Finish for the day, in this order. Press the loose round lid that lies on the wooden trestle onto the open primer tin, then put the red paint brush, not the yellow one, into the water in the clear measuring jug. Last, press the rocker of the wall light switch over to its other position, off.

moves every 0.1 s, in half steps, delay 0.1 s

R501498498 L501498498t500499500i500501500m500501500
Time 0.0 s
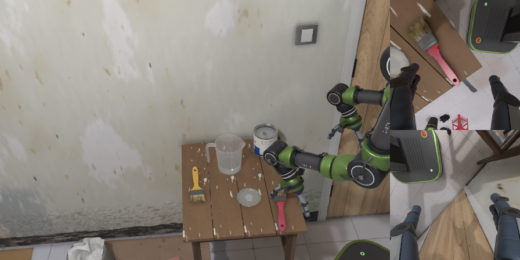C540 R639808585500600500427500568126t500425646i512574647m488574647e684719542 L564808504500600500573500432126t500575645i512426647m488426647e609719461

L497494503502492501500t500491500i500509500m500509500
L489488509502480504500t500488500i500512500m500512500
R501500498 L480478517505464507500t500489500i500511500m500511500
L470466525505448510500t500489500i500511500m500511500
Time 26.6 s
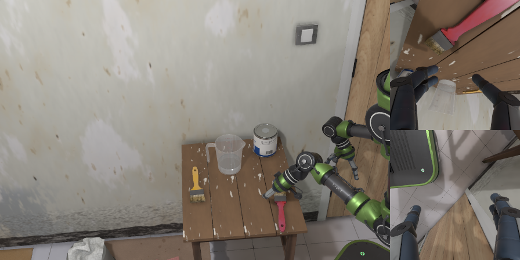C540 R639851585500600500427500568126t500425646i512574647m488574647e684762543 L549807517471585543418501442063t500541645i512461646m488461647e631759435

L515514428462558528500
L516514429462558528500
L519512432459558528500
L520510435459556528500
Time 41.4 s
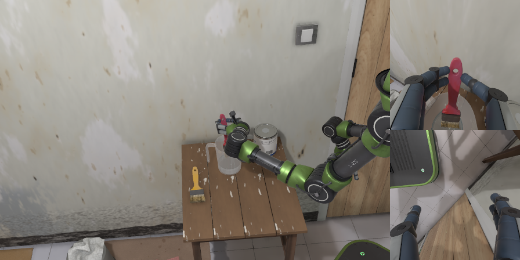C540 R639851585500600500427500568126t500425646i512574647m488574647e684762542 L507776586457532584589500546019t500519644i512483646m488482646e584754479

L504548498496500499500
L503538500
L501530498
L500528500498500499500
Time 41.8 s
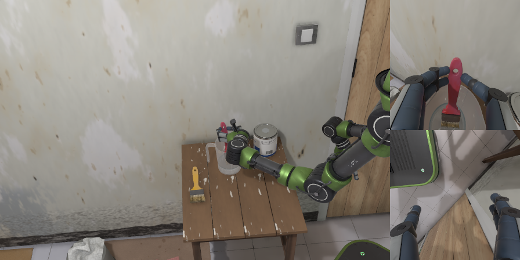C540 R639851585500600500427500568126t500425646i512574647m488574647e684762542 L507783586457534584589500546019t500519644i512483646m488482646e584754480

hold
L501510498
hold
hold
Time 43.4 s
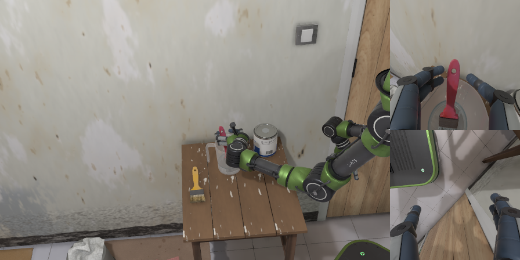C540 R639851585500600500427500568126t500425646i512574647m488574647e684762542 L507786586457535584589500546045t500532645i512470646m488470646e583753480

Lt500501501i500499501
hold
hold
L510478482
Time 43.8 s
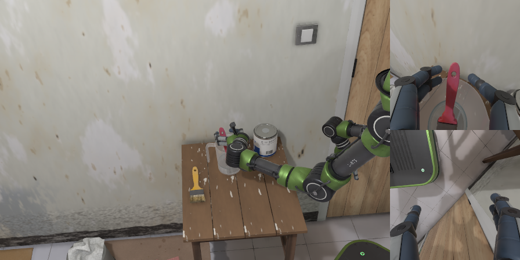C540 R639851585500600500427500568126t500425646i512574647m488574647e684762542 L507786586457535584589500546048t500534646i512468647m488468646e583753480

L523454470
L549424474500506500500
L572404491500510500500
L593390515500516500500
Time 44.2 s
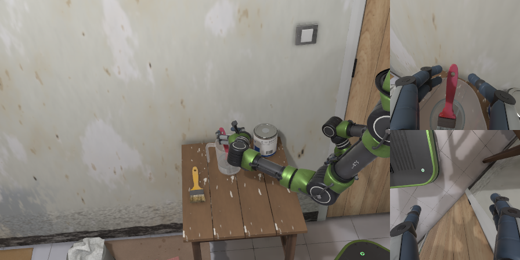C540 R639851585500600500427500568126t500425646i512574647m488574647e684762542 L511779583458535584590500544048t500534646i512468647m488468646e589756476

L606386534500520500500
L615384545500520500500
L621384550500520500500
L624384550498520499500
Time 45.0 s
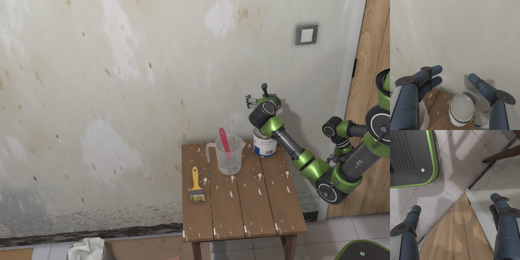C540 R639851585500600500427500568126t500425646i512574647m488574647e684762542 L547743596476536590597500526048t500534646i512468647m488468646e595756482

L622384540500518500500
L625384540500518500500
L627384537499516502500
L629384535500516500500
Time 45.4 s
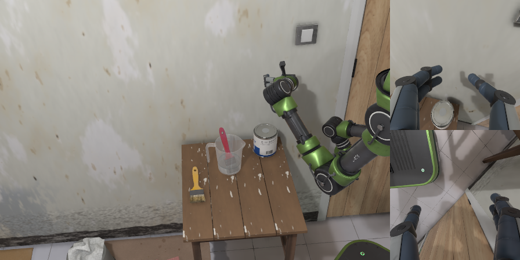C540 R639851585500600500427500568126t500425646i512574647m488574647e684762542 L567725604485537592599500516048t500534646i512468647m488468646e595753491

L628382532498516499500
L624386531500514500500
L617394527500514500500
L598414522500510500500
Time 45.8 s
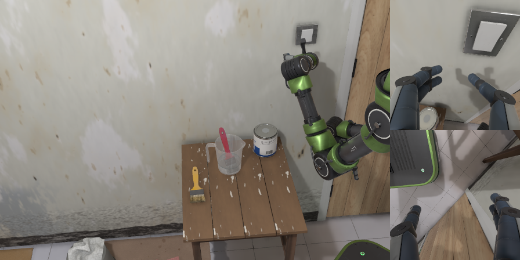C540 R639851585500600500427500568126t500425646i512574647m488574647e684762542 L587706609492537592600500508048t500534646i512468647m488468646e597747503

L578434515500508500500
L547458507
hold
hold
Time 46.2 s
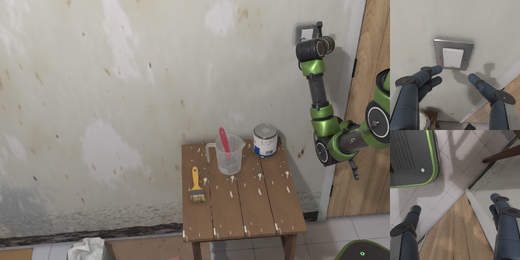C540 R639851585500600500427500568126t500425646i512574647m488574647e684762542 L599696612496538593600501504048t500534646i512468647m488468646e599744510

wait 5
L501498496
hold
hold
L501498498t500491500i500509500m500508501
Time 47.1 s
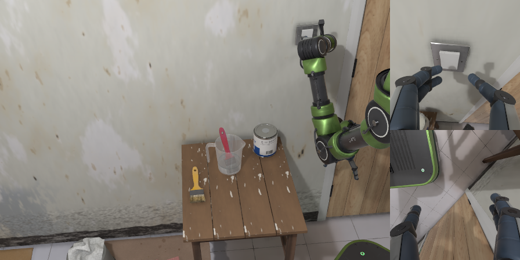C540 R639851585500600500427500568126t500425646i512574647m488574647e684762542 L599696612496538593600500504048t500534646i512468647m488468646e599744510

L499500504t500488500i500513500m500512501
L498500509t500487500i500513500m500512500
L498500511t500487500i500513500m500513500
L498500511t500496499i500503499m500504499
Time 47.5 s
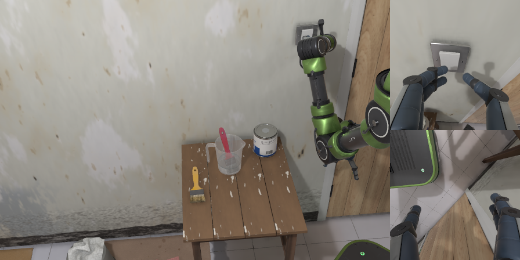C540 R639851585500600500427500568126t500425646i512574647m488574647e684762542 L599696614496538593600500504021t500520646i512482647m488481647e599743510

L497500513t500487495i500511496m500512496
L497500513t500495500i500505500m500506500
L497500513t500489496i500509497m500509497
L498500511500502500500t500502502i500499501m500499501
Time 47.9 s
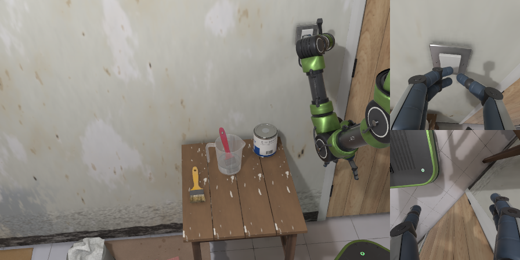C540 R639851585500600500427500568126t500425646i512574647m488574647e684762542 L598696616496538593600500504004t500510644i512489646m488490646e599742512

L498500511t500495499i500504499m500504499
L498498511t500504503i500497502m500497502
L497498513t500497499i500503500m500503500
L498498514t500503501i500498501m500498501
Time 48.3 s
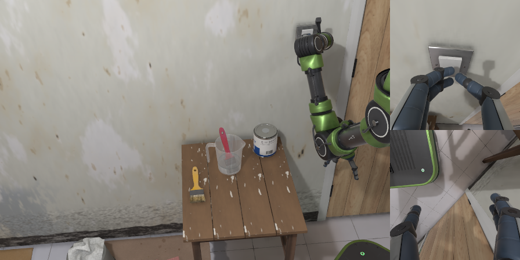C540 R639851585500600500427500568126t500425646i512574647m488574647e684762542 L598697619497538593600500503002t500510645i512490646m488490646e598741513

L499498513t500502501i500499501
L499498513m500498501
L499498513
L501498514
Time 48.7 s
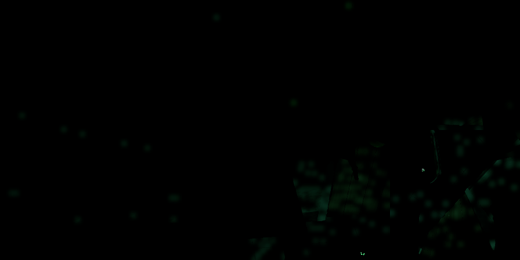C540 R639851585500600500427500568126t500425646i512574647m488574647e684762542 L597696621497538593600500503005t500512645i512490646m488489646e598740514

L501498496i500498501
hold
Li500497502
Li500497501
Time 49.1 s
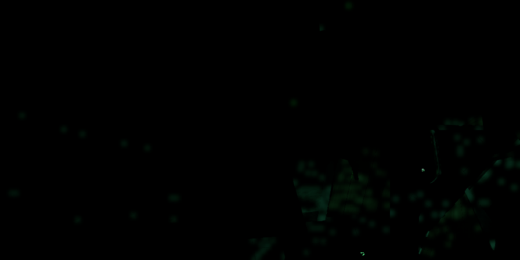C540 R639851585500600500427500568126t500425646i512574647m488574647e684762542 L597696621497538593600500503005t500512646i512490646m488489647e598740514

hold
L501500498i500497501
L501500490t500508500i500490501m500493500
L501500472t500516500i500479500m500484500
L502500446t500523500i500471499m500477500
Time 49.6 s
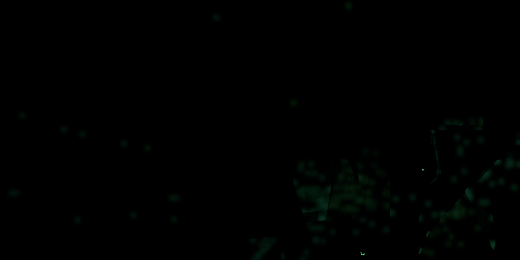C540 R639851585500600500427500568126t500425646i512574647m488574647e684762542 L598697620497538593600500503019t500518646i512481647m488484647e598741513

L503498418t500526500i500474499m500473500
L503496402t500528500i500475500m500472500
L503498396t500526500i500478500m500474500
L501500405i500485500
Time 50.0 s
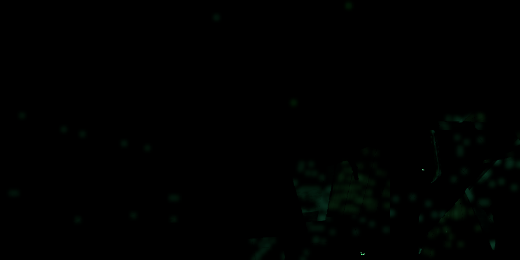C540 R639851585500600500427500568126t500425646i512574647m488574647e684762542 L598696604497537593600500503089t500554646i512447647m488448647e598746506

L502500422m500490499
L500500445
hold
L500498484
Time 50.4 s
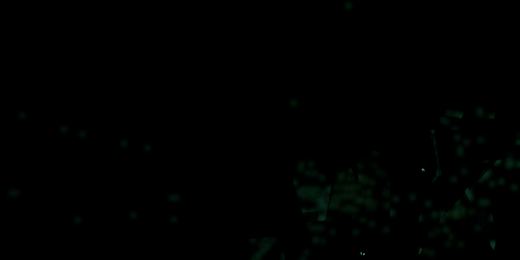C540 R639851585500600500427500568126t500425646i512574647m488574647e684762542 L598697596497538593600500503099t500559646i512442647m488442647e598749501

hold
hold
hold
hold
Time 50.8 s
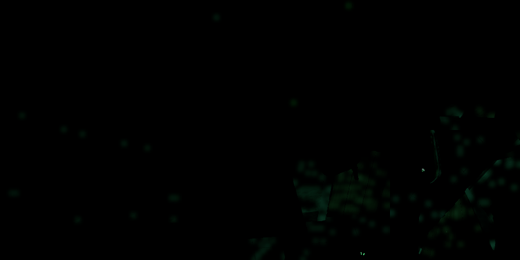C540 R639851585500600500427500568126t500425646i512574647m488574647e684762542 L598697596497538593600500503100t500559646i512442647m488442646e598749501

hold
hold
hold
hold
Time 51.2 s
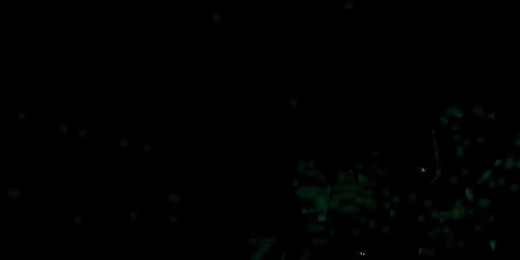C540 R639851585500600500427500568126t500425646i512574647m488574647e684762542 L598697596497538593600500503100t500559646i512442647m488442646e598749501

hold
hold
hold
hold
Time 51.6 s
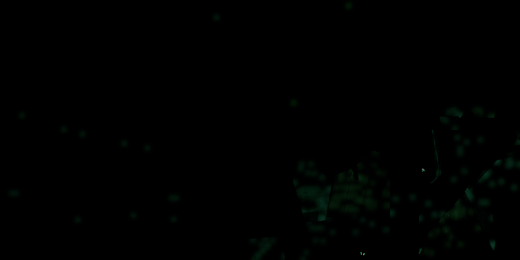C540 R639851585500600500427500568126t500425646i512574647m488574647e684762542 L598697596497538593600500503100t500559646i512442647m488442646e598749501

done
